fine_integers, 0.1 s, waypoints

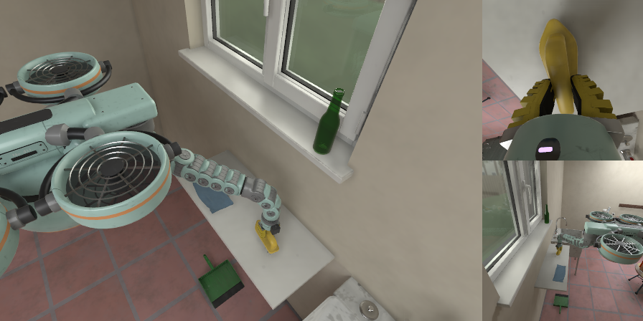R 559 -355 946, 0 1 -100, 98 -22 -1, 23. Camera 113 -753 1961, 42 56 -71, 81 -59 2
55912,-35503,94571,-24492,-19545,-2,2292

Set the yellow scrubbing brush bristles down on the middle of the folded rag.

55821,-35490,94450,-24563,-19516,123,561
